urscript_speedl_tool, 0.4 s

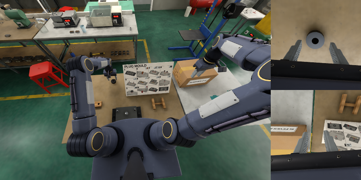R 400 467 385, 0 100 0, -97 0 -26, 36. L -232 734 555, 0 100 0, -100 0 -8, 66. Base. Camera 786, 0 87 50, 100 0 0

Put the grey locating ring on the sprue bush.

speedl(in_tool([0.000, 0.000, 0.000, 0.00, 0.00, 0.00]), a=5) # right
rq_move(172) # right
speedl(in_tool([-0.001, -0.006, 0.071, 0.00, 0.00, 0.00]), a=5) # left
rq_move(101) # left
set_base([0.000, 0.000, 0.000])
